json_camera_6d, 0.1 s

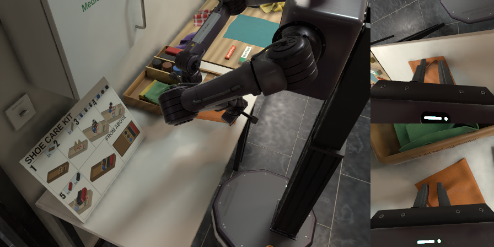R -7 -70 1406, -14 47 87, 59 -67 46, 20. L 210 -28 1364, 17 23 96, -64 76 -7, 26. Base. Camera 1781, 0 -67 -74
{"right": {"position": [-0.007, -0.070, 1.406], "rotation": [-0.796, -0.577, 0.182, 0.588, -0.668, 0.457], "gripper": 0.020}, "left": {"position": [0.210, -0.028, 1.364], "rotation": [0.746, 0.607, -0.273, -0.644, 0.762, -0.066], "gripper": 0.026}, "base": [0.000, 0.000, 0.000]}

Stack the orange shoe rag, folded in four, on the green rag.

{"right": {"position": [-0.008, -0.069, 1.405], "rotation": [-0.796, -0.577, 0.182, 0.588, -0.667, 0.457], "gripper": 0.020}, "left": {"position": [0.210, -0.026, 1.363], "rotation": [0.746, 0.607, -0.273, -0.644, 0.762, -0.066], "gripper": 0.021}, "base": [0.000, 0.000, 0.000]}
